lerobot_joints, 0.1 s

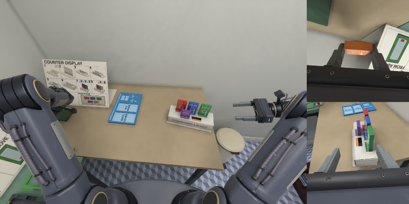R joints 25 37 -36 73 -123 -109 -137, 451 -396 983, 23 89 -39, 97 -25 0, 76. L joints 8 35 -28 90 -68 53 -59, 421 604 905, -16 75 -65, -97 -26 -6, 52. Torso joints 454. Base. Head 2 47. Camera 53 2 1467, 68 2 -73, 3 -100 0
{"right_j1.pos": 24.6, "right_j2.pos": 36.8, "right_j3.pos": -35.6, "right_j4.pos": 73.0, "right_j5.pos": -123.4, "right_j6.pos": -108.5, "right_j7.pos": -136.6, "right_grip.pos": 69, "left_j1.pos": 8.2, "left_j2.pos": 34.5, "left_j3.pos": -28.3, "left_j4.pos": 89.7, "left_j5.pos": -67.5, "left_j6.pos": 53.1, "left_j7.pos": -58.8, "left_grip.pos": 47, "t1.pos": 453.6, "forward.pos": 0.0, "left.pos": 0.0, "turn_left.pos": 0.0, "pan.pos": 1.7, "tilt.pos": 47.1}

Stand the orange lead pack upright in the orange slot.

{"right_j1.pos": 24.6, "right_j2.pos": 36.8, "right_j3.pos": -35.6, "right_j4.pos": 73.0, "right_j5.pos": -123.4, "right_j6.pos": -108.5, "right_j7.pos": -136.6, "right_grip.pos": 69, "left_j1.pos": 2.9, "left_j2.pos": 28.4, "left_j3.pos": -27.3, "left_j4.pos": 95.9, "left_j5.pos": -66.5, "left_j6.pos": 54.9, "left_j7.pos": -54.1, "left_grip.pos": 42, "t1.pos": 453.6, "forward.pos": -0.1, "left.pos": -0.1, "turn_left.pos": 0.0, "pan.pos": 1.8, "tilt.pos": 47.1}
